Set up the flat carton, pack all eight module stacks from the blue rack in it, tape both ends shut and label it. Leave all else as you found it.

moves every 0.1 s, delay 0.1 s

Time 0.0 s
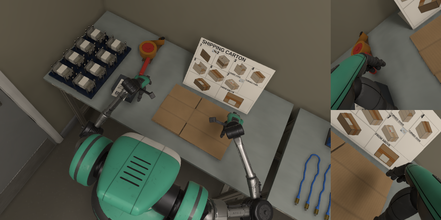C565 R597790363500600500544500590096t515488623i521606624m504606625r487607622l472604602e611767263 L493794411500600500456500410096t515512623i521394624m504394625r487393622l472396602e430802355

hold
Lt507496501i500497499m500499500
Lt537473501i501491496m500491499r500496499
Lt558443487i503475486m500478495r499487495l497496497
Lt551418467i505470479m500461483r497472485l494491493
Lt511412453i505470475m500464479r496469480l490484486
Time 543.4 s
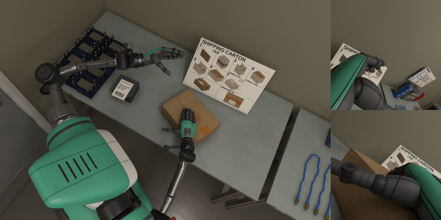C565 R546808376504574567504433574079t619514559i517607623m501610626r487610620l471603603e513813252 L525721407587501450450501413096t515512623i521394624m504394625r488393621l472395602e391744398

Ri507499500m507499498
Ri505498501
Ri502495502m500496500
Ri498495502m495494502r501500501
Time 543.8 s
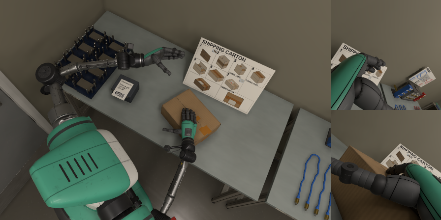C565 R547809376505574567505433574082t619514559i525611622m509612623r487610620l471603603e513813252 L526721407587501450450501413096t515512623i521394624m504394625r488393621l472395602e391744398

Ri494494502m493492503r501499502
Ri492494502m493493504r501500501
Ri493494502m493494504
Rm495493503r500500499
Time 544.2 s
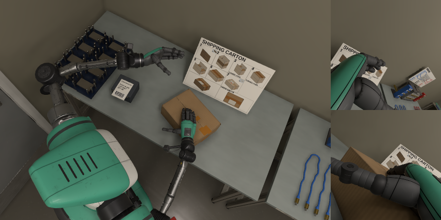C565 R546809376504574567505433574081t619514559i521609623m504611624r488610621l471603603e513813253 L525721407587501450450501413096t515512623i521394624m504394625r488393621l472395602e391744398

Ri499495502m498493502
Ri504496502m502493501
Ri507497502m505495500
Ri507498501m507497499
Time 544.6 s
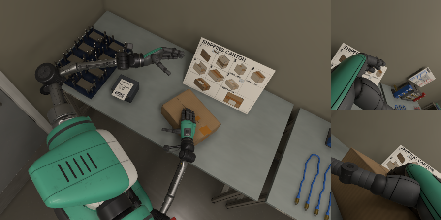C565 R546808376504574567504433574079t619514559i519608623m502610626r488610621l471603603e513813252 L525721407587501450450501413096t515512623i521394624m504394625r488393621l472395602e391744398

Ri507499501m507498499
Rm504497499
Ri503499500m500496500
Ri498497501m495494501
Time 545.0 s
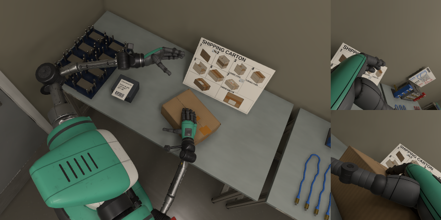C565 R547809376505574567505433574081t619514559i525610623m508612623r488610620l471603603e513813252 L526721407587501450450501413096t515512623i521394624m504394625r488393621l472395602e391744398

Ri495495502m493492503
Ri492495502m493493503r499499501
Ri492494502m493494504
Ri495494502m495493503l501500501
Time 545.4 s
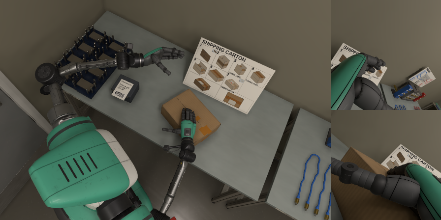C565 R546809376504574567504433574080t619514559i520609623m503611624r487610621l471603603e513813253 L525721407587501450450501413096t515512623i521394624m504394625r488393621l472395602e391744398

Ri499495502m499493503
Ri504495502m503492502r501501499l501500500
Ri507496502m506493501
Ri507497502m507496500
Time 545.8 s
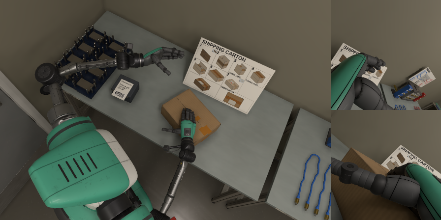C565 R546808376504574567504433574079t619514559i518608623m501610626r487609621l471602603e513813252 L525721407587501450450501413096t515512623i521394624m504394625r488393621l472395602e391744398

Ri507498501m507498499
Rm505498499
Ri502498501m501498499
Ri498497501m496496500
Ri494496501m493494501
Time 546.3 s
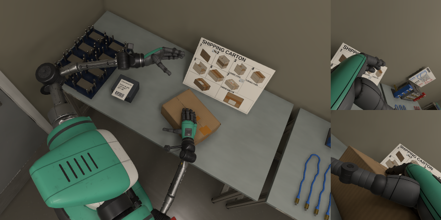C565 R547809376505574567505433574081t619514559i525610623m509612624r488610620l471603603e513813252 L526721407587501450450501413096t515512623i521394624m504394625r488393621l472395602e391744398

Ri492494502m493492502
Ri493493502m493491503
Ri495494502m495493503
Ri499493502m498494503
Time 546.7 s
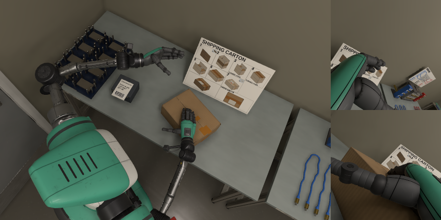C565 R546809376504574567504433574080t619514559i518609623m501610624r488610620l471602603e513813253 L525721407587501450450501413096t515512623i521394624m504394625r488393621l472395602e391744398

Ri504495502m502494503
Ri507495502m505493503
Ri507494503m507493502
Ri507494502m507493500
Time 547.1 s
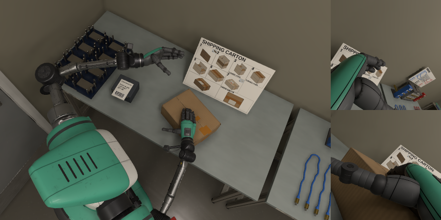C565 R546808376504574567504433574080t619514559i520608623m503610626r488610620l471602603e513813252 L525721407587501450450501413096t515512623i521394624m504394625r488393621l472395602e391744398

Rm505495500
Ri501494502m501497499
Ri497495502m497496499
Ri493495502m493496500
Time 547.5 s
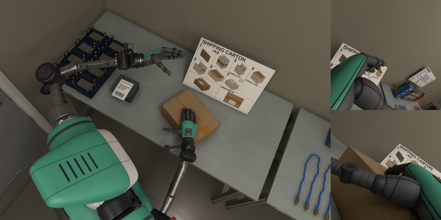C565 R547809376505574567505433574080t619514559i525609623m508611624r488610620l471602603e513813253 L526721407587501450450501413096t515512623i521394624m504394625r488393621l472395602e391744398

Ri492495502m493494501
Ri493494501m493493502
Rm496493503
Ri499496502m499494504
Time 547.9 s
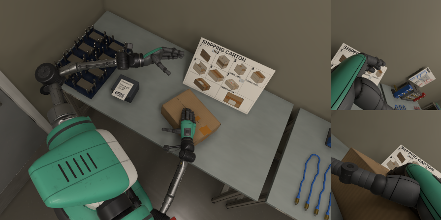C565 R546809376504574567504433574079t619514559i518608623m501610624r488610620l471602603e513813253 L525721407587501450450501413096t515512623i521394624m504394625r488393621l472395602e391744398

Ri503499501m504495504
Ri507502499m507495502
Ri508501500m507495501
Ri507500500m507497499
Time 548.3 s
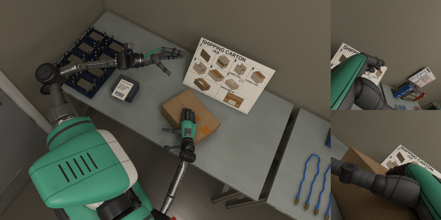C565 R546809376505574567504433574080t619514559i522609623m504611626r488610620l471602603e513813252 L526721406587501450450501413096t515512623i521394624m504394625r488393621l472395602e391744398

Ri504498501m505498499
Ri498497501m502498499
Ri493496501m497496500
Ri492495502m493494500
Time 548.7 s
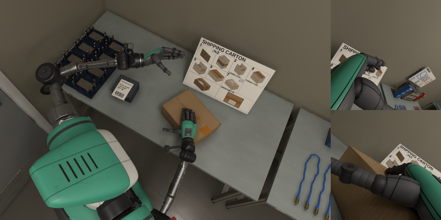C565 R547809376505574567505433574081t619514559i526610623m509612624r488610620l471602603e513813252 L526721407587501450450501413096t515512623i521394624m504394625r488393621l472395602e391744398

Ri492496501m493492501
Ri493497500m493491502
Ri495496501m496492503
Ri499495502m499494504
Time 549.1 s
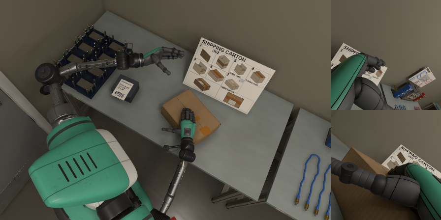C565 R546809376504574567504433574080t619514559i518609623m501610624r488610620l471602603e513813253 L525721407587501450450501413096t515512623i521394624m504394625r488393621l472395602e391744398

Ri504495503m503494504
Ri507494503m506494503
Ri507495502m507493502
Ri507495502m506494500
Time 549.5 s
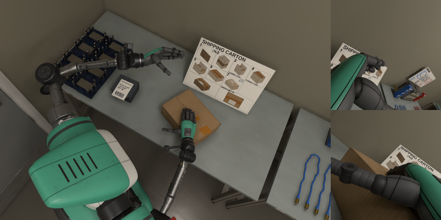C565 R546808376505574567504433574080t619514559i520608623m504610626r488610620l471602603e513813252 L525721406587501450450501413096t515512623i521394624m504394625r488393621l472395602e391744398

Rm503496500
Ri502494502m499498499
Ri498495502m494498499
Ri494495502m493497499
Ri492495502m493495500
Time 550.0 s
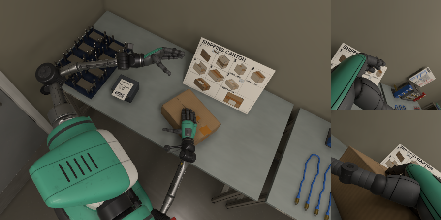C565 R547809376505574567505433574080t619514559i525609623m507611625r488610620l471602603e513813252 L526721407587501450450501413096t515512623i521394624m504394625r488393621l472395602e391744398

Ri493494502m494494501
Rm497493503
Ri500494502m501494504
Ri504495502m505495504
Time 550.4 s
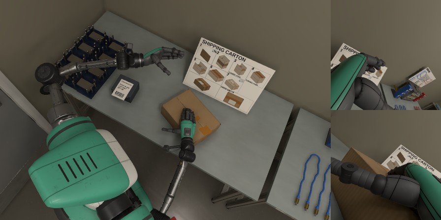C565 R546809376504574567504433574080t619514559i518609623m500610624r487610620l471602603e513813253 L525721407587501450450501413096t515512623i521394624m504394625r488393621l472395602e391744398

Ri507495502m507494503
Ri507495502m507494502
Ri506494502m507493500
Ri503494502m504496499
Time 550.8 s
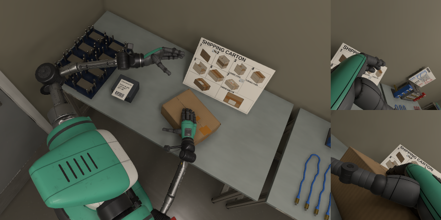C565 R547809376505574567504433574080t619514559i524608623m506610626r488610620l471602603e513813252 L526721406587501450450501413096t515512623i521394624m504394625r488393621l472395602e391744398

Ri498495502m501498499
Ri494495502m496497499
Ri492495502m493496500
Ri493494502m493494501
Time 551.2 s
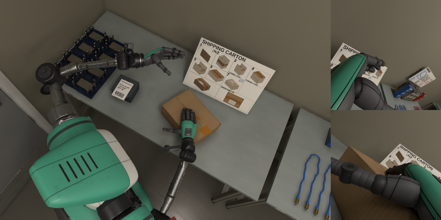C565 R547809376505574567505433574081t619514559i524609623m507611624r488610620l471602603e513813252 L526721407587501450450501413096t515512623i521394624m504394625r488393621l472395602e391744398

Ri494494501m494493502
Ri497495501m497493503
Ri500496502m501494504
Ri504495503m505494504
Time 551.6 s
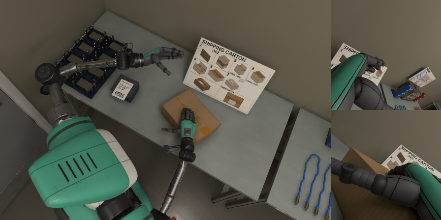C565 R546809376504574567504433574079t619514559i517608623m500610624r487610620l471602603e513813253 L525721407587501450450501413096t515512623i521394624m504394625r488393621l472395602e391744398

Ri507494503m507494503
Ri507494502m507493501
Ri506496502m507495500
Ri503498501m504498499
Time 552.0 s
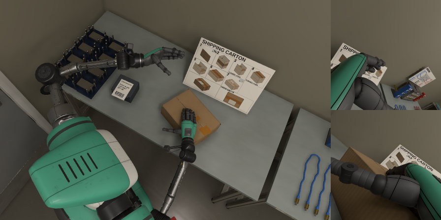C565 R547808376505574567505433574079t619514559i524607624m506610626r488610620l471602603e513813252 L526721406587501450450501413096t515512623i521394624m504394625r488393621l472395602e391744398

Ri499500500m500500498
Ri494499500m496500498
Ri492498500m493498499
Ri492499500m493496500
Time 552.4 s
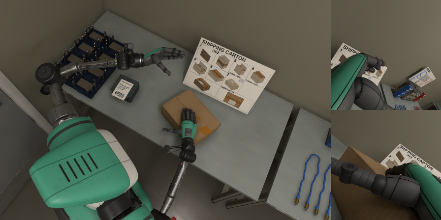C565 R547809376505574567505433574081t619514559i523610623m506612624r488610620l471602603e513813252 L526721406587501450450501413096t515512623i521394624m504394625r488393621l472395602e391744398

Ri494501499m494494502
Ri497503499m497493504
R501501500i502501500m501495504
R500497500i508500501m505495504
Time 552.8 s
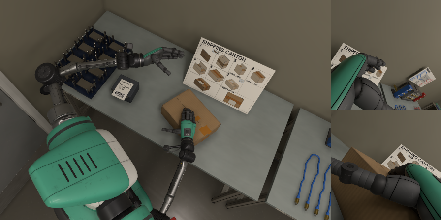C565 R546809376504574567504433574081t619514559i516610622m500611623r487610620l471602603e513813252 L525721407587501450450501413096t515512623i521394624m504394625r488393621l472395602e391744398

R498490500i506498501m507493503
R497484500i502498501m507494501e503499504
R496480499i499500500m506498499
R497479497m499503498
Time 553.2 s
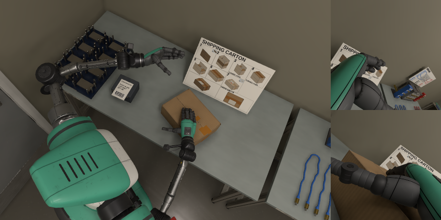C565 R545805376504575566505434575076t619514559i522607624m507605628r488610620l471602603e513812253 L526721407587501450450501413096t515512623i521394624m504394625r488393621l472395602e391745398

R499478491m496505498
R502478483498501500500
R506481474497502500500
R510484466e508499479
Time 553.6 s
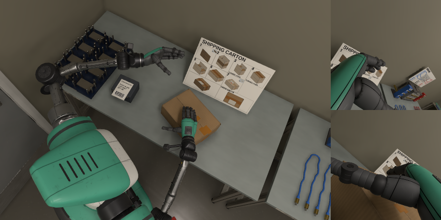C565 R545797372505576565505435576079t619514559i521609623m505609625r488610620l471602603e514812253 L526721407587501450450501413096t515512623i521394624m504394625r488393621l472395602e391745398

R514488462498501501500m499501500
R516489461498501501500e501501480
R516491461498501501500e496502484
R516492461498500500500
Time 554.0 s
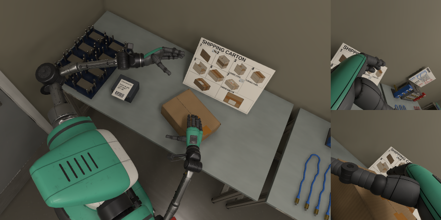C565 R550791357506578562507437578080t619514559i521609623m504610625r488610620l471602603e516812245 L526721407587501450450501413096t515512623i521394624m504394625r488393621l472395602e391745398

R516493461498500500500
R517493459498501500500
R517493458498501500500
R516493459
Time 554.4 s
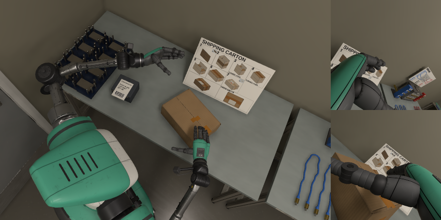C565 R557788341506579560508439579080t619514559i521609623m504610625r488610620l471602603e517812235 L526721407587501450450501413096t515512623i521394624m504394625r488393621l472395602e391745398

R513493465498500501500
R510495473
R506497483
hold
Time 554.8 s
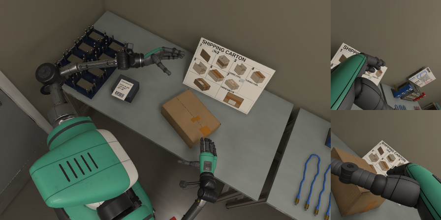C565 R562785326506581559509441580080t619514559i521609623m504610625r488610620l471602603e517810226 L526721407587501450450501413096t515512623i521394624m504394625r488393621l472395602e391745398

R501499498
hold
hold
hold
Rt484486528i500497501m500496500r500497501l501502499
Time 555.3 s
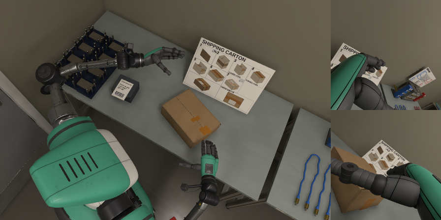C565 R563785324506581559509441580080t619514559i521609623m504610625r488610620l471602603e517810225 L526721407587501450450501413096t515512623i521394624m504394625r488393621l472395602e391745398

Rt457476549
Rt427475556m500497500l501502499
Rt412487538
hold
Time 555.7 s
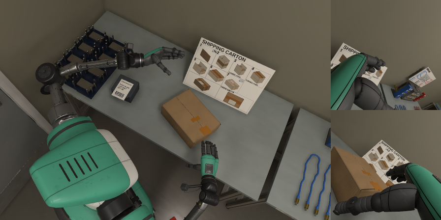C565 R563785324506581559509441580096t564488614i521606624m504606625r488607621l471604602e517810225 L526721407587501450450501413096t515512623i521394624m504394625r488393621l472395602e391745398

hold
hold
Rl501500500
Rl500501500
hold
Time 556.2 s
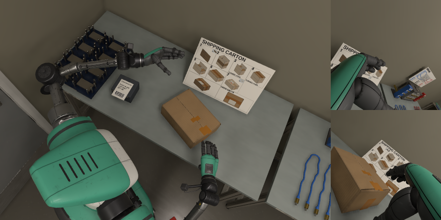C565 R563785324506581559509441580096t516488623i521606624m504606625r488607621l472604602e517810225 L526721407587501450450501413096t515512623i521394624m504394625r488393621l472395602e391745398

hold
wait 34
R499499501
R498499502502500501500
R495499504505499502500e494503499
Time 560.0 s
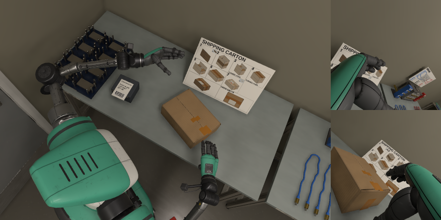C565 R563785325506581559509441580096t516488623i521606624m504606625r488607621l472605602e517810225 L526721407587501450450501413096t515512623i521394624m504394625r488393621l472395602e391745398

R493498505509499504500e490504497
R491496507513499506500e486505496
R491494507517500508500e482506495
R492494506520502511500e477507494
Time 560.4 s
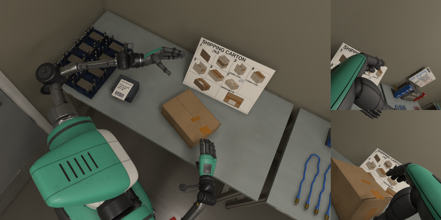C565 R560783327500571570512430571096t516488623i521606624m504606625r488607621l472605602e514811225 L526721407587501450450501413096t515512623i521394624m504394625r488393621l472395602e391745398

R496494503523504514500e473507494
R502494498525508517500e470506493
R510498492525513520500e467505492
R519505485524518523500e464504491
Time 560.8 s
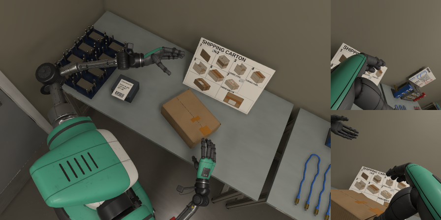C565 R558780329494548588529417547096t516488623i521606624m504606625r488607621l472605602e503814222 L526721407587501450450501413096t515512623i521394624m504394625r488393621l472395602e391745398

R528515476522523526500e462501490
R534529466518527529500e461498488
R538545456513531531500e462496487
R537560446507534532500
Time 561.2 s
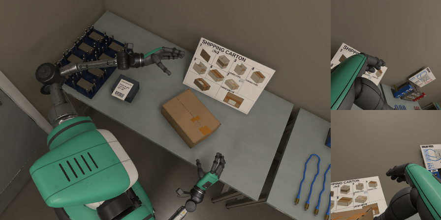C565 R572787318516518597571430501096t516488623i521606624m504606625r488607621l472605602e488814217 L526721407587501450450501413096t515512623i521394624m504394625r488393621l472395602e391744398

R532573437501535534500e467490484
R522581429495535535500e471487482
R509588424489533536500e475485480
R495588421485529536500e479484479
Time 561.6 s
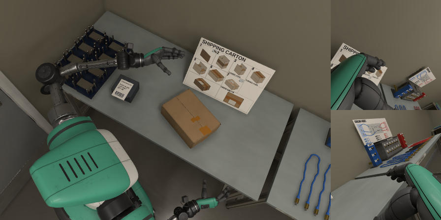C565 R584818290549535580587469461096t515488623i521606624m504606625r488607621l472605602e474811211 L526721407587501450450501413096t515512623i521394624m504394625r488393621l472395602e391745398

R481584421482525536500
R468577424481521536500e485483481
R457567430482517536500
R449556438484513535500
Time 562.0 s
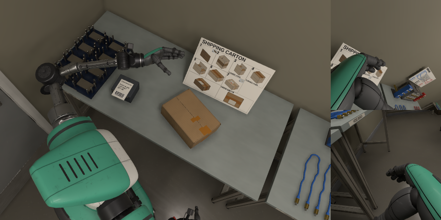C565 R575853257543575550577499436096t515488623i521606624m504606625r488607621l472605602e466804203 L526721407587501450450501413096t515512623i521394624m504394625r488393621l472395602e391744398

R446545445485510534500
R446535453487507531500
R450525462489505527500
R456517470492504523500
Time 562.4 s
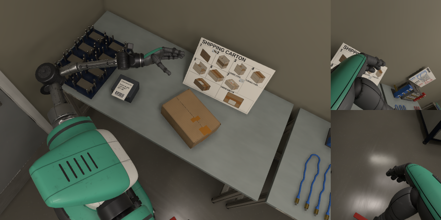C565 R554870237513594532565517426096t515488623i521606624m504606625r488607621l472605602e461797196 L526721407587501450450501413096t515512623i521394624m504394625r488393621l472395602e391744398

R464510477494503519500
R474506484496501514500
R485503491497500509500
R494501496
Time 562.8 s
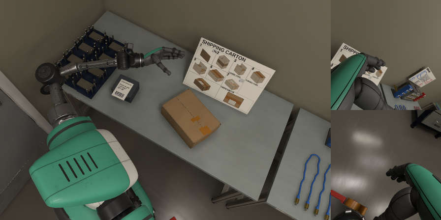C565 R536876226486596524555527421096t515488623i521606624m504606625r488607621l472605602e459793194 L526721407587501450450501413096t515512623i521394624m504394625r488393621l472395602e391744398

hold
hold
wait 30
B497505500
B492514500
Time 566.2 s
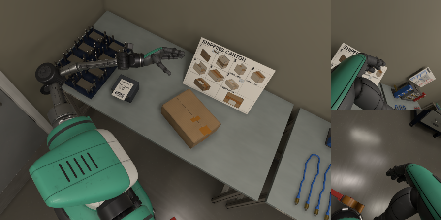C565 R535876225484596523554527421096t515488623i521606624m504606625r488607621l472605602e459793194 L526721407587501450450501413096t515512623i521394624m504394625r488393621l472395602e391744398

B486523500
B484527500
B485525500
B491517500
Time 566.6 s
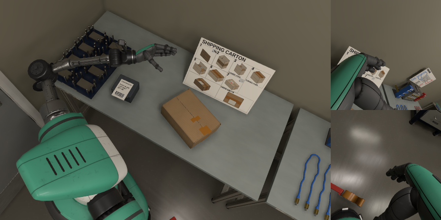C565 R525876230485596523554527421096t515488623i521606624m504606625r488607621l472605602e451793197 L515721411587501450450501413096t515512623i521394624m504394625r488393621l472395602e383744402

hold
hold
hold
hold
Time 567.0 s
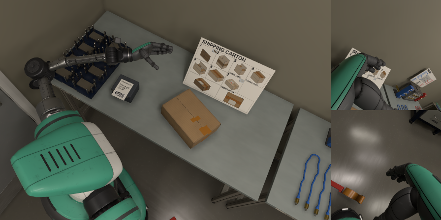C565 R523876232485596523554527421096t515488623i521606624m504606625r488607621l472605602e447793200 L513721413587501450450501413096t515512623i521394624m504394625r488393621l472395602e378744404

hold
hold
hold
hold
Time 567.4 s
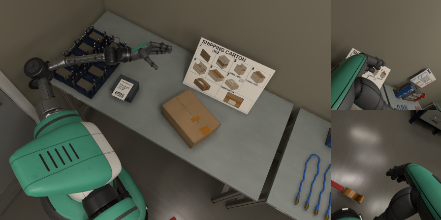C565 R522876232485596523554527421096t515488623i521606624m504606625r488607621l472605602e447793200 L512721413587501450450501413096t515512623i521394624m504394625r488393621l472395602e378744404

hold
hold
hold
hold
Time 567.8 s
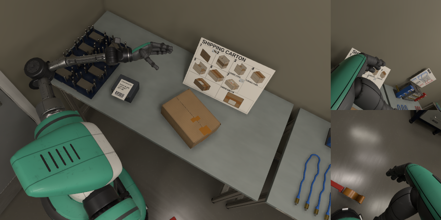C565 R523876231485596523554527421096t515488623i521606624m504606625r488607621l472605602e447793200 L513721413587501450450501413096t515512623i521394624m504394625r488393621l472395602e378744404

hold
hold
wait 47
R500502500e497504505 L500502500
R499507500e490512514 L501508501e501508501
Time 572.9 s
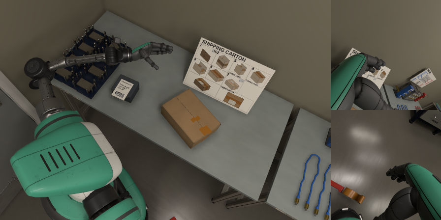C565 R523876231485596523554527421096t515488623i521606624m504606625r488607621l472605602e447793200 L513721413587501450450501413096t515512623i521394624m504394625r488393621l472395602e378744404

R499514499e486521520 L502516501e502516502
R499520499e486527523 L502523501499500501500e502523502
R500525500499500501500e488530524 L501527501e500526502
R500530500e491530525 L501531501e499524501
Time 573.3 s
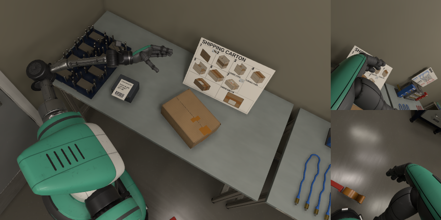C565 R522880231484596523554528421096t515488623i521606624m504606625r488607621l472605602e442801207 L513726413587501450450501413096t515512623i521394624m504394625r488393621l472395602e379750405

R500529500e493527522 L501529500e499521500
R499523500e494522516 L500522500e500519501
R499520500e494521514 L500519500e500518500
R500520500e495521514 L500521500e500517500
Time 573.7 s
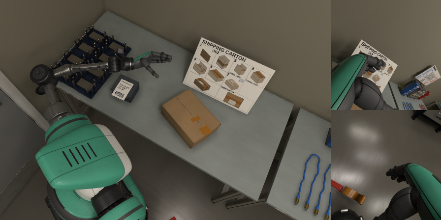C565 R522892231483596522554528420096t515488623i521606624m504606625r488607621l472605602e439812215 L514738413587502450450500413096t515512623i521394624m504394625r488393621l472395602e379759405

R500521500e496522514 L500523500e499516500
R500522500e496522515 L500521500e499517499
R500521500e496522515 L500521499e500516499
R501521501e496522516 L499519499e499515498
